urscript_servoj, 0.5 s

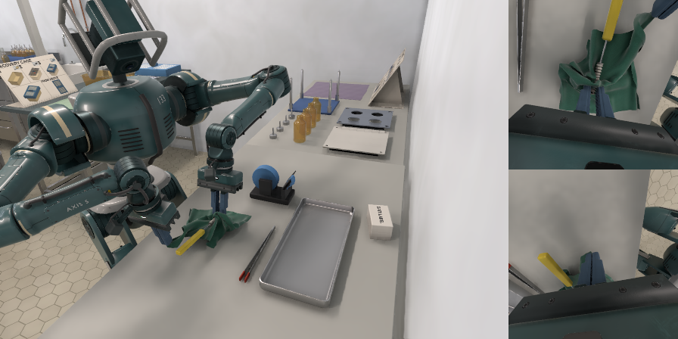R joints 74 55 -72 124 93 -88 -37, 359 -159 927, -5 22 -97, -97 -26 -1, 0. L joints 104 23 -105 111 -84 63 12, 389 -5 923, 6 -22 -97, -97 -26 1, 11. Torso joints 354. Base. Camera 933 -485 1440, -57 67 -48, 77 63 -5
servoj([1.2944, 0.9582, -1.2541, 2.1694, 1.6192, -1.5435, -0.6480]) # right
rq_move(254) # right
servoj([1.8075, 0.3984, -1.8354, 1.9421, -1.4684, 1.1060, 0.2045]) # left
rq_move(230) # left
set_torso([0.354])
set_base([0.000, 0.000, 0.0000])

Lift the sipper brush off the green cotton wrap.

servoj([1.2954, 0.9238, -1.2629, 2.1502, 1.6114, -1.5550, -0.6322]) # right
rq_move(222) # right
servoj([1.8114, 0.3999, -1.8393, 1.9418, -1.4719, 1.1140, 0.2111]) # left
rq_move(238) # left
